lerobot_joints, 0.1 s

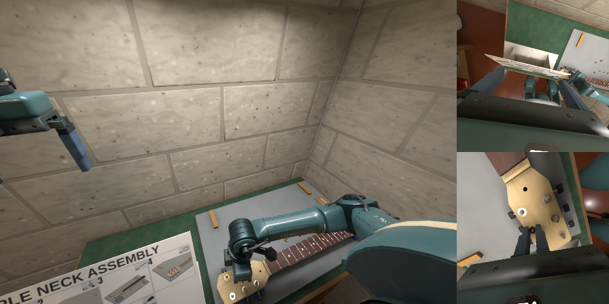R joints 44 44 -82 122 -131 85 3, 298 -143 66, 1 1 -100, -96 28 0, 12. L joints 122 42 -92 99 117 -106 60, 414 184 488, 0 0 -100, 0 -100 0, 110. Torso joints 484. Base. Head -22 32. Camera 112 -34 651, 79 -32 -53, -37 -93 0
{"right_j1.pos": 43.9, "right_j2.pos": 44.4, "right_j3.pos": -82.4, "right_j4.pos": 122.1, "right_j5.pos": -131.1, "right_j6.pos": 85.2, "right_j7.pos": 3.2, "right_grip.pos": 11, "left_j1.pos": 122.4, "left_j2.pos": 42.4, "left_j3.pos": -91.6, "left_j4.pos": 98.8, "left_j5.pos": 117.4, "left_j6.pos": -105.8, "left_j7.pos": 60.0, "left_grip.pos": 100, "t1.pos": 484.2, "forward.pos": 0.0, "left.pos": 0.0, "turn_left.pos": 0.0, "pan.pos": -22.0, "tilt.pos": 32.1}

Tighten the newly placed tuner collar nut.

{"right_j1.pos": 39.9, "right_j2.pos": 44.1, "right_j3.pos": -77.7, "right_j4.pos": 122.4, "right_j5.pos": -132.3, "right_j6.pos": 87.1, "right_j7.pos": 28.6, "right_grip.pos": 0, "left_j1.pos": 122.4, "left_j2.pos": 42.4, "left_j3.pos": -91.6, "left_j4.pos": 98.7, "left_j5.pos": 117.4, "left_j6.pos": -105.9, "left_j7.pos": 59.9, "left_grip.pos": 100, "t1.pos": 483.6, "forward.pos": 0.0, "left.pos": 0.1, "turn_left.pos": 0.0, "pan.pos": -22.0, "tilt.pos": 32.1}
